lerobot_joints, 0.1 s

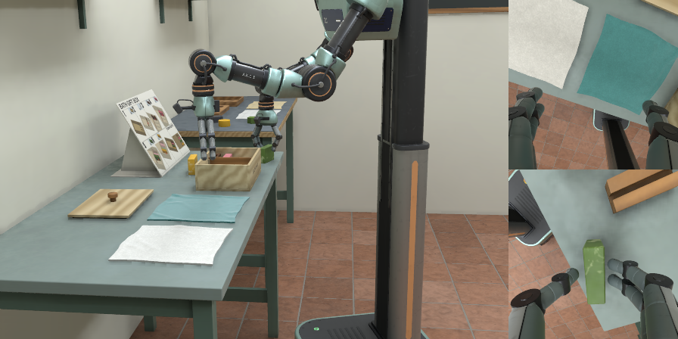R joints -30 42 103 38 -70 46, 264 -422 57, 0 0 -100, 80 -60 0, 37, tips 0 -28 146, 12 27 147, -12 27 147. L joints 27 0 81 0 -108 90, 553 239 203, 0 0 -100, 0 -100 0, 126, tips 0 75 145, 12 -74 147, -12 -74 147. Torso joints 915. Base. Camera 689 1936 563, -15 -96 -24, -99 16 -2
{"right_j1.pos": -30.4, "right_j2.pos": 41.7, "right_j3.pos": 103.4, "right_j4.pos": 37.7, "right_j5.pos": -69.9, "right_j6.pos": 46.0, "right_grip.pos": 30, "right_thumb_x.pos": 0.0, "right_thumb_y.pos": -27.8, "right_thumb_z.pos": 145.5, "right_index_x.pos": 11.5, "right_index_y.pos": 26.8, "right_index_z.pos": 146.8, "right_middle_x.pos": -11.5, "right_middle_y.pos": 26.9, "right_middle_z.pos": 146.8, "left_j1.pos": 26.9, "left_j2.pos": 0.3, "left_j3.pos": 80.7, "left_j4.pos": 0.2, "left_j5.pos": -107.6, "left_j6.pos": 90.0, "left_grip.pos": 100, "left_thumb_x.pos": 0.0, "left_thumb_y.pos": 75.1, "left_thumb_z.pos": 145.4, "left_index_x.pos": 11.5, "left_index_y.pos": -74.1, "left_index_z.pos": 146.5, "left_middle_x.pos": -11.5, "left_middle_y.pos": -74.1, "left_middle_z.pos": 146.5, "t1.pos": 915.0, "forward.pos": 0.0, "left.pos": 0.0, "turn_left.pos": 0.0}

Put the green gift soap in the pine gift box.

{"right_j1.pos": -29.8, "right_j2.pos": 41.5, "right_j3.pos": 103.0, "right_j4.pos": 37.7, "right_j5.pos": -70.2, "right_j6.pos": 45.7, "right_grip.pos": 22, "right_thumb_x.pos": 0.0, "right_thumb_y.pos": -22.8, "right_thumb_z.pos": 145.5, "right_index_x.pos": 11.5, "right_index_y.pos": 21.8, "right_index_z.pos": 146.8, "right_middle_x.pos": -11.5, "right_middle_y.pos": 21.9, "right_middle_z.pos": 146.8, "left_j1.pos": 26.9, "left_j2.pos": 0.3, "left_j3.pos": 80.7, "left_j4.pos": 0.2, "left_j5.pos": -107.6, "left_j6.pos": 90.0, "left_grip.pos": 100, "left_thumb_x.pos": 0.0, "left_thumb_y.pos": 75.2, "left_thumb_z.pos": 145.4, "left_index_x.pos": 11.5, "left_index_y.pos": -74.1, "left_index_z.pos": 146.5, "left_middle_x.pos": -11.5, "left_middle_y.pos": -74.1, "left_middle_z.pos": 146.5, "t1.pos": 915.0, "forward.pos": -0.1, "left.pos": 0.0, "turn_left.pos": 0.0}
